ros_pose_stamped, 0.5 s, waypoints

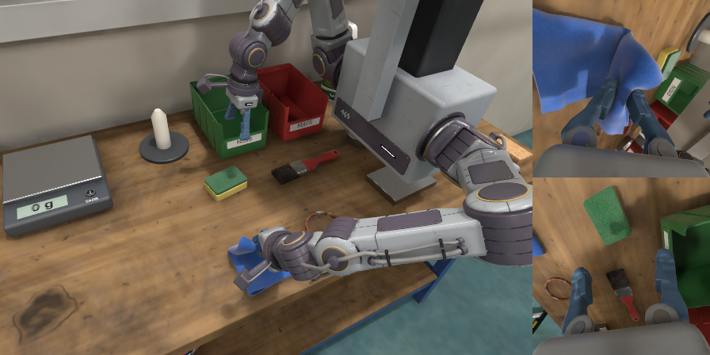R 351 -149 173, 14 0 -99, 0 -100 0, 72. L 417 116 72, 3 -69 -72, 0 -72 69, 6. Base. Camera 628 479 668, -36 -62 -69, -89 46 5
right_pose: {position: {x: 0.3510, y: -0.1495, z: 0.1734}, orientation: {x: -0.998, y: -0.002, z: -0.070, w: 0.002}}
right_gripper: {position: 0.0720}
left_pose: {position: {x: 0.4168, y: 0.1157, z: 0.0715}, orientation: {x: 0.927, y: 0.006, z: 0.016, w: 0.374}}
left_gripper: {position: 0.0058}
base: {forward: 0.0000, left: 0.0000, turn_left: 0.000}

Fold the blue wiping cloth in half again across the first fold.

right_pose: {position: {x: 0.3511, y: -0.1498, z: 0.1735}, orientation: {x: -0.998, y: -0.002, z: -0.069, w: 0.002}}
left_pose: {position: {x: 0.4173, y: 0.1474, z: 0.0395}, orientation: {x: 0.875, y: 0.002, z: 0.003, w: 0.485}}
left_gripper: {position: 0.0258}
base: {forward: 0.0000, left: 0.0001, turn_left: 0.000}
